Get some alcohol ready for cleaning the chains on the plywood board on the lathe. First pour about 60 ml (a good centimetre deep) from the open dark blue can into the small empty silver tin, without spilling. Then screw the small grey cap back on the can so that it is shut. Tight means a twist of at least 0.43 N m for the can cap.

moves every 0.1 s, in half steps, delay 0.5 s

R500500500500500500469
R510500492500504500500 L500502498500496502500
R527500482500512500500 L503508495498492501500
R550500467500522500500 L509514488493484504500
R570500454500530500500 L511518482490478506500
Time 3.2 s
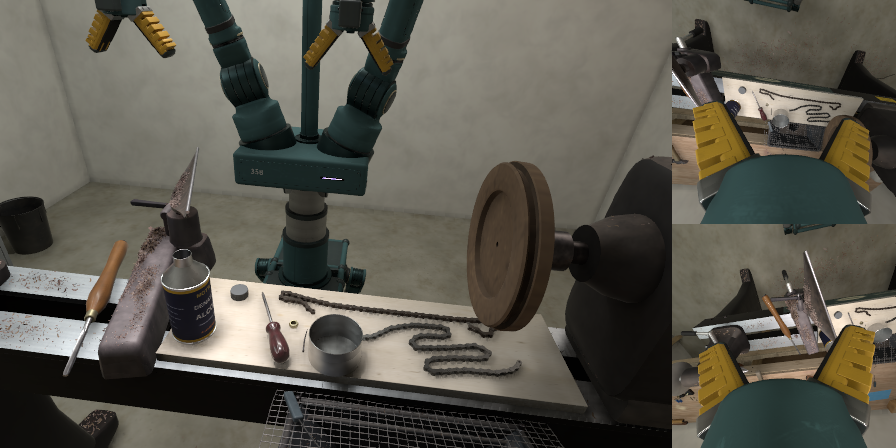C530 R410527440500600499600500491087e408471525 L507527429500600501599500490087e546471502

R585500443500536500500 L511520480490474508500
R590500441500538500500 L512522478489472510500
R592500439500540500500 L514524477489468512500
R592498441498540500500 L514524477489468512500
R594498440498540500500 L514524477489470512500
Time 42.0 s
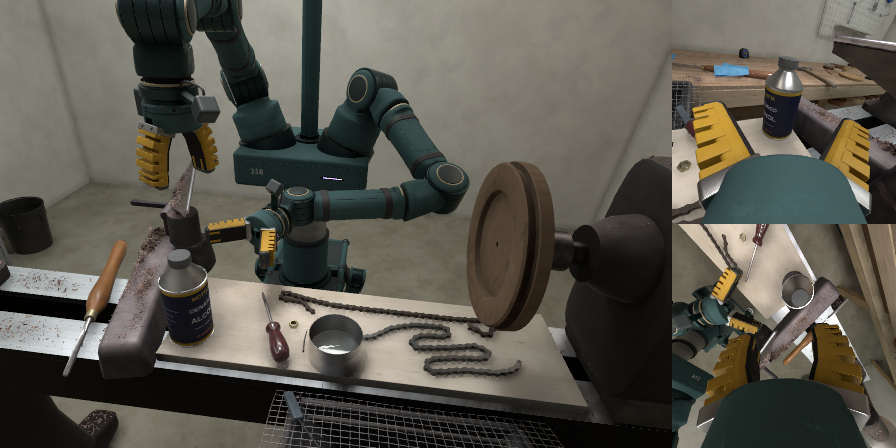C530 R448555379499600500445499417056e442506463 L459597394449499414414500551087e567592456

hold
hold
hold
hold
hold
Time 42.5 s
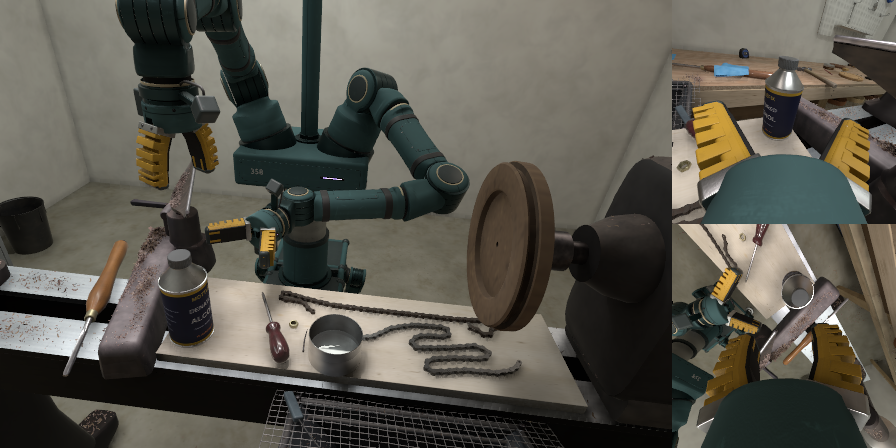C530 R448555379499600500445499417056e442506463 L459597394449499414414500551087e567592456

done
